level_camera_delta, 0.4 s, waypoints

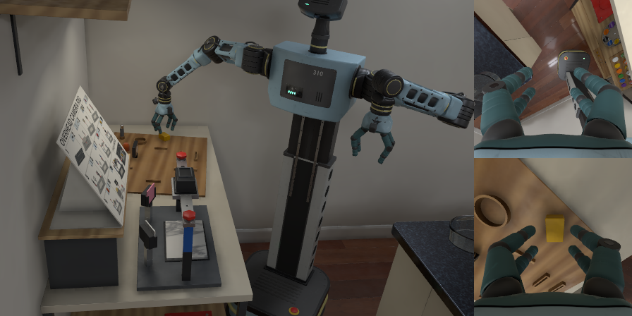R -272 909 2001, 0 100 0, 72 0 69, 50, tips 18 -33 131, 19 33 131, -19 34 131, -19 -33 131. L 454 578 1213, 0 100 0, -89 0 46, 60, tips 19 38 131, 19 -38 131, -19 -37 131, -19 38 131. Base. Camera 978, 4 46 89, 100 -9 0

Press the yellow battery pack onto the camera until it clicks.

R499502505501501500500i500500500m500500500r500500501 L500500500500500500501t500500500i500501500m500500500r500500500 B500500500
